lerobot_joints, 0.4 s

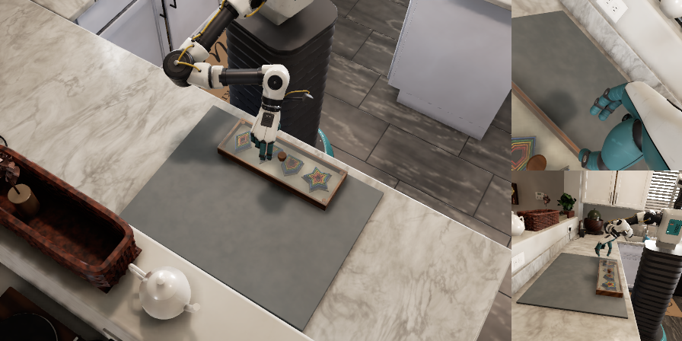R joints -10 68 135 29 -103 96, 357 -439 173, 1 0 -100, 48 -88 0, 49, tips 15 15 124, 24 79 126, 6 79 125, -10 40 66, -21 39 60. Torso joints 453. Base. Camera 1040 -1169 1642, -38 37 -85, 69 72 1
{"j1.pos": -10.4, "j2.pos": 68.2, "j3.pos": 134.7, "j4.pos": 29.4, "j5.pos": -103.1, "j6.pos": 96.1, "grip.pos": 51, "thumb_x.pos": 14.9, "thumb_y.pos": 15.1, "thumb_z.pos": 124.1, "index_x.pos": 24.1, "index_y.pos": 78.6, "index_z.pos": 125.6, "middle_x.pos": 6.4, "middle_y.pos": 78.8, "middle_z.pos": 125.0, "ring_x.pos": -9.8, "ring_y.pos": 40.1, "ring_z.pos": 66.0, "little_x.pos": -21.4, "little_y.pos": 39.2, "little_z.pos": 59.7, "t1.pos": 452.7, "forward.pos": 0.0, "left.pos": 0.0, "turn_left.pos": 0.0}

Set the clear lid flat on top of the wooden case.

{"done": true}
